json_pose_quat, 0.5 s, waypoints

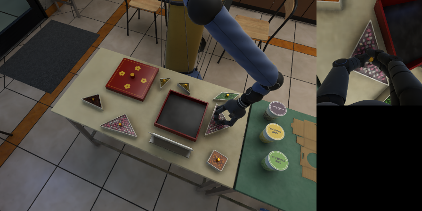R 793 132 853, 10 -37 -92, -69 -69 20, 0, tips 0 -10 175, 15 1 174, -15 19 178. Base. Camera 1228 -213 1817, -48 -1 -88, -1 100 0
{"arm": {"position": [0.793, 0.132, 0.853], "rotation": [0.157, 0.913, -0.359, 0.119], "gripper": 0.000, "thumb": [0.000, -0.010, 0.175], "index": [0.015, 0.001, 0.174], "middle": [-0.015, 0.019, 0.178]}, "base": [0.000, 0.000, 0.000]}

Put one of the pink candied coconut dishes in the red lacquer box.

{"arm": {"position": [0.793, 0.130, 0.863], "rotation": [0.163, 0.912, -0.357, 0.117], "thumb": [0.000, 0.009, 0.165], "index": [0.015, -0.006, 0.170], "middle": [-0.015, 0.000, 0.170]}}
